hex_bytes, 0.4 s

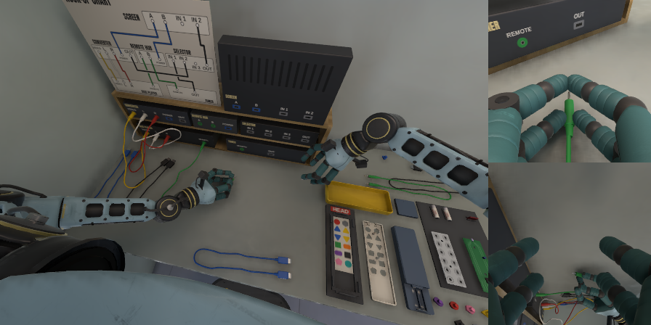R 199 506 334, -49 87 8, -16 0 -99, 50, tips 18 -33 131, 19 33 131, -19 33 131, -19 -33 131. L -53 580 344, 71 34 62, 66 2 -75, 0, tips 19 4 131, 19 -8 131, -19 -11 131, -19 10 131. Base. Head 17 54. Camera 1422, 0 82 58, 100 0 0

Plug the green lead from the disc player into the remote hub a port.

8008008008008008008CE8008008008008008008008008008008008007935876018D182B87FFE9800800800800800800800800800800800800800800800800800
